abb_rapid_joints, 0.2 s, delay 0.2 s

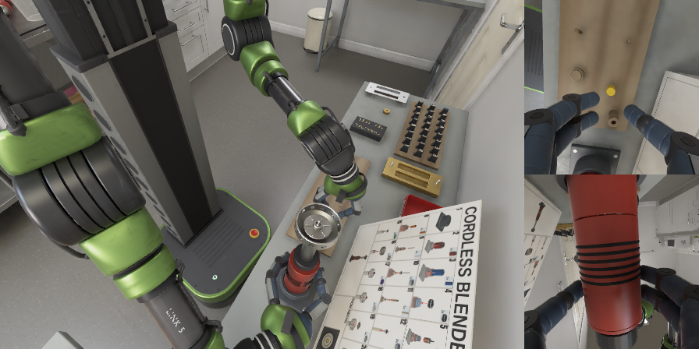R joints 13 22 28 -89 80 -45, 478 -81 899, -31 94 -13, -95 -32 0, 53, tips 0 -35 145, 12 35 147, -12 35 147. L joints -23 -7 92 -28 -55 -134, 455 111 849, 0 0 -100, 97 23 0, 26, tips 0 22 146, 12 -21 147, -12 -21 147. Torso joints 772. Base. Camera 521 -265 1434, -38 47 -79, 78 63 0
T_ROB_R: MoveAbsJ [13.0,21.6,28.1,-88.7,79.6,-45.2], vmax, fine, tool0;
T_ROB_R: g_MoveTo 53.1;
T_ROB_R: Set_thumb [0.0,-35.3,145.2];
T_ROB_R: Set_index [11.5,35.1,146.7];
T_ROB_R: Set_middle [-11.5,34.8,146.7];
T_ROB_L: MoveAbsJ [-22.5,-7.1,92.5,-27.7,-54.6,-134.0], vmax, fine, tool0;
T_ROB_L: g_MoveTo 25.9;
T_ROB_L: Set_thumb [0.0,21.9,145.8];
T_ROB_L: Set_index [11.5,-21.3,146.9];
T_ROB_L: Set_middle [-11.5,-20.8,146.6];
Set_torso [772.2];
Set_base [0.0,0.0,0.0];

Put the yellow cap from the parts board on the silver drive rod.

T_ROB_R: MoveAbsJ [12.9,21.6,28.1,-88.7,79.5,-45.3], vmax, fine, tool0;
T_ROB_R: g_MoveTo 38.1;
T_ROB_R: Set_thumb [0.0,-17.8,141.7];
T_ROB_R: Set_index [11.5,20.7,143.8];
T_ROB_R: Set_middle [-11.5,20.6,143.7];
T_ROB_L: MoveAbsJ [-22.4,-5.8,86.4,-29.5,-50.3,-131.2], vmax, fine, tool0;
T_ROB_L: g_MoveTo 26.0;
T_ROB_L: Set_index [11.5,-21.2,146.9];
T_ROB_L: Set_middle [-11.5,-21.0,147.0];
Set_base [-0.1,0.0,0.0];
